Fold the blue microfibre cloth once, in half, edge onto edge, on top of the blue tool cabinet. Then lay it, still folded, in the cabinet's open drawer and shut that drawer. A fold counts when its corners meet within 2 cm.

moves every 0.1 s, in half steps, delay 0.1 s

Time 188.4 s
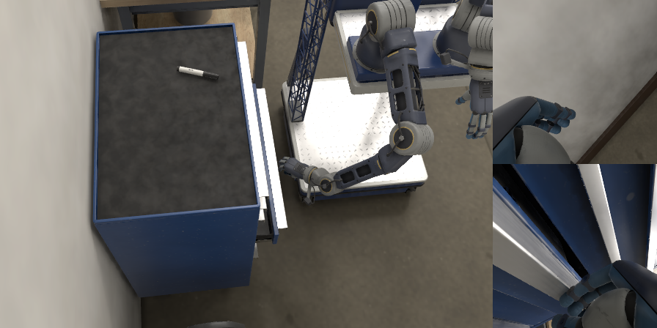C562 R545920467469587538422454541009t513529604i518550606m503550605r489550602e630827448 L644771430500600500487500599081t513510603i518411604m503411605r489410602e677704528

R438500496
R454502498
R476502502i500502500
hold
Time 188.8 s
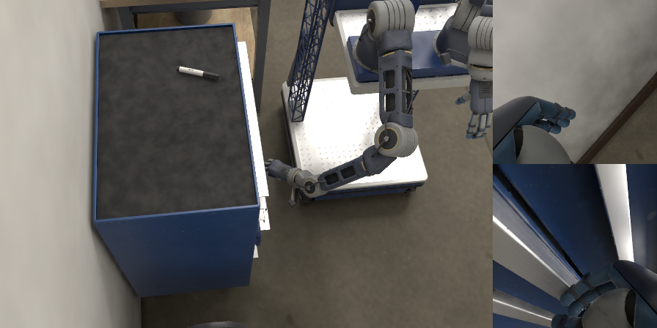C562 R531921466467586538422453541010t513529604i518552606m503550605r489550602e619830448 L644771430500600500487500599081t513510603i518411604m503411605r489410602e677704528

Ri499499500
R502498501i499497500
hold
hold
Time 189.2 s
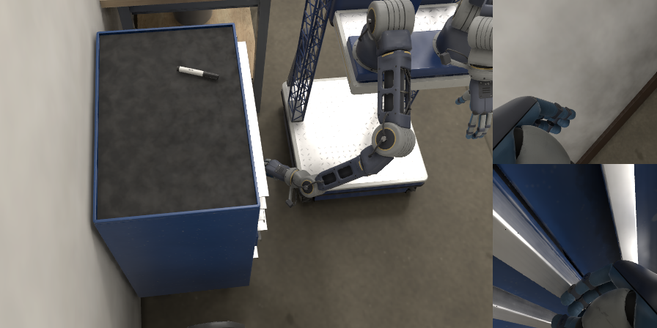C562 R531921466468587538422453541010t513529604i518552606m503550605r489550602e619830448 L644771430500600500488500599081t513510603i518411604m503411605r489410602e677704528

hold
R503498500
hold
R502498501
hold
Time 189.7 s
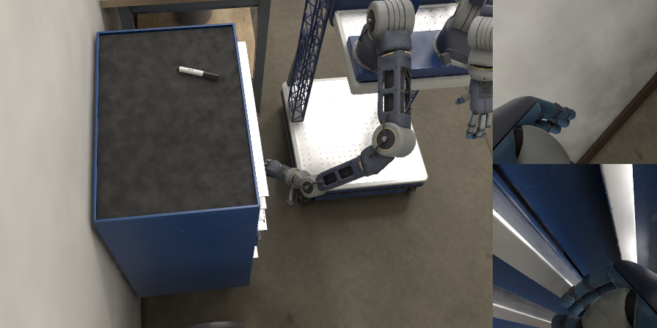C562 R531921466468587538422453541009t513529604i517550606m503550605r489550602e619830448 L644771430500600500487500599081t513510603i518411604m503411605r489410602e677704528

hold
R497498500
R493498502
R489498502
R489498502
R490498500
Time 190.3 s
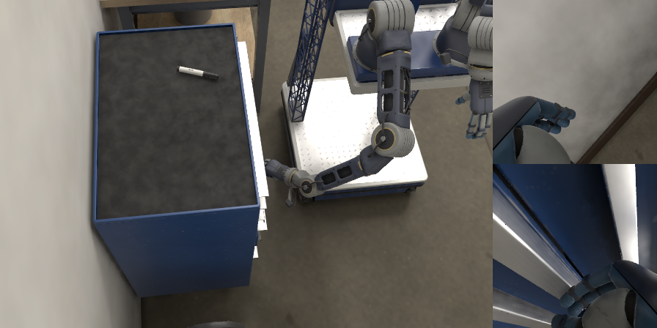C562 R530921466468587538422453541009t513529604i517550605m503550605r489550602e618830448 L644771430500600500488500599081t513510603i518411604m503411605r489410602e677704528

R487498500
R487498500
R488498499
R490498500
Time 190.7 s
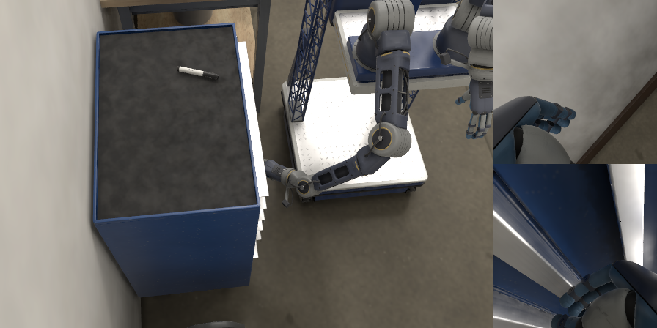C562 R527921465468587538422453541009t513529604i517550605m503550605r489550602e615830449 L644771430500600500488500599081t513510603i518411604m503411605r489410602e677704528

R489496502
R487496500
R487498498
R485498496i501506501
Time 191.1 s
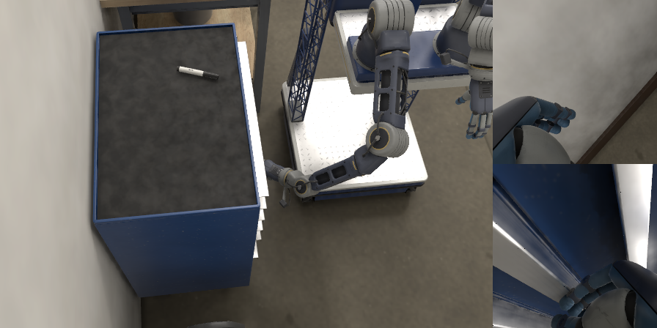C562 R525920465468586538422453541007t513529604i517545604m503550605r489550602e614830449 L644771430500600500488500599081t513510603i518411604m503411605r489410602e677704528

R503500500i501508502
Ri501511503
Ri502511503
Ri502509502
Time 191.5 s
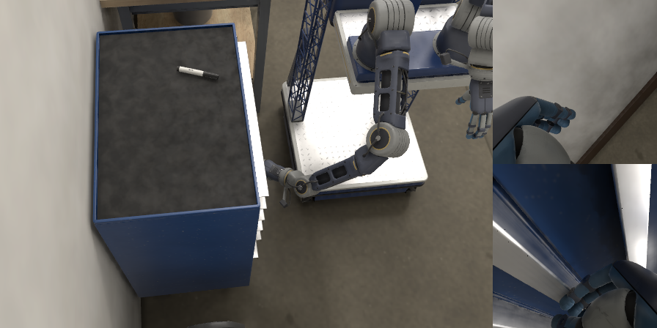C562 R526921465467586538422453541007t513529604i517547604m503550605r489550602e615831449 L644771430500600500488500599081t513510603i518411604m503411605r489410602e677704528

Ri502510502
hold
R509496502t500488500i502523501m500512500r500512500
R533492502t500482500i502532499m500515500r500518500
R558484503i502531497m500515500
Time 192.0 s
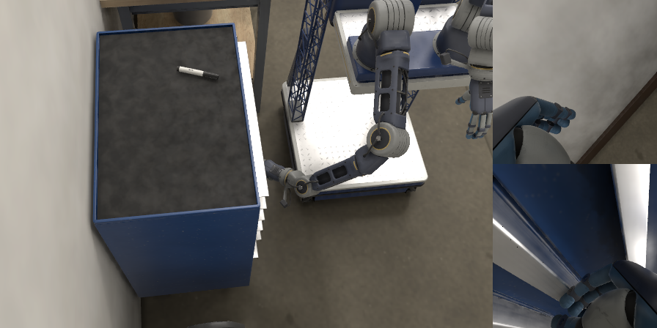C562 R527920465467586538422453541014t513526605i518553605m503553605r489553602e615830449 L644771430500600500487500599081t513510603i518411604m503411605r489410602e677704528

R576476499i500514498
R578468496t500497500i498495501
R570464493i498488502
R557464490
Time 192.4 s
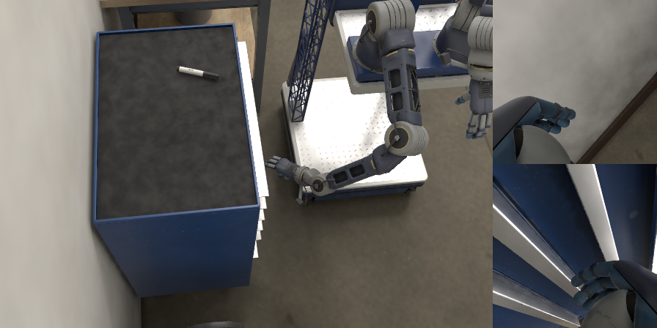C562 R541916465467587538422453541049t513511605i519578604m503567605r489568602e628825447 L644771430500600500488500599081t513510603i518411604m503411605r489410602e677704528

R546468492i500495501
R530478497
R513490500i500499500
hold
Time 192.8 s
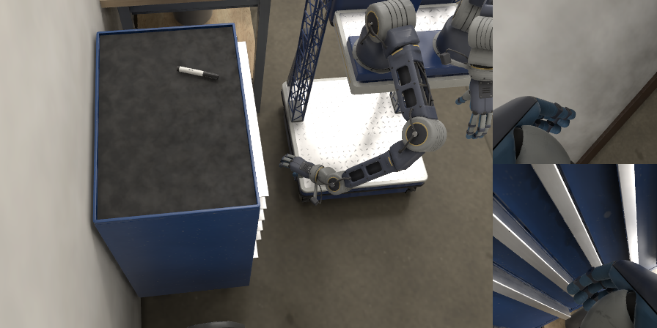C562 R551909464467587538422453541045t513511605i518568606m503568605r489568602e638818447 L644771430500600500487500599081t513510603i518411604m503411605r489410602e677704528

hold
hold
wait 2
R497498500
hold
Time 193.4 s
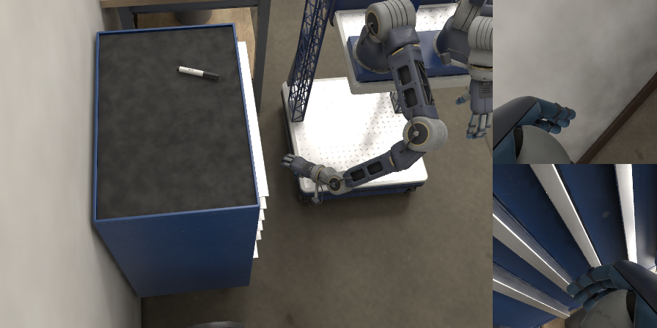C562 R551910463468587538422453541044t513511605i518568605m503568605r489568602e638818447 L644771430500600500487500599081t513510603i518411604m503411605r489410602e677704528

hold
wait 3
R500498503
hold
hold
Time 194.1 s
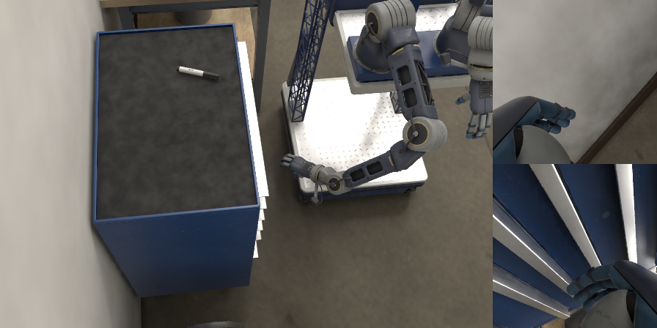C562 R551909464468587538422453541044t513511605i518568605m503568605r489568602e637818447 L644771430500600500488500599081t513510603i518411604m503411605r489410602e677704528

hold
hold
hold
hold
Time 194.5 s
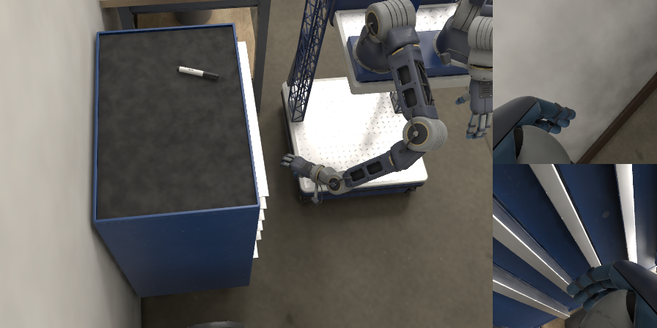C562 R551909463468587538422453541044t513511605i518568605m503568605r489568602e637818447 L644771430500600500488500599081t513510603i518411604m503411605r489410602e677704528

hold
hold
hold
hold
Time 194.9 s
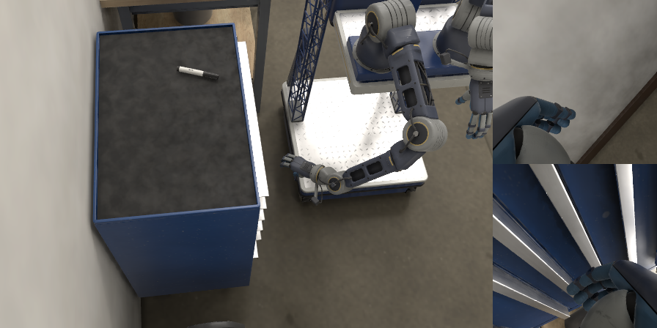C562 R551909463468587538422453541044t513511605i518568605m503568605r489568602e637818447 L644771430500600500488500599081t513510603i518411604m503411605r489410602e677704528

done
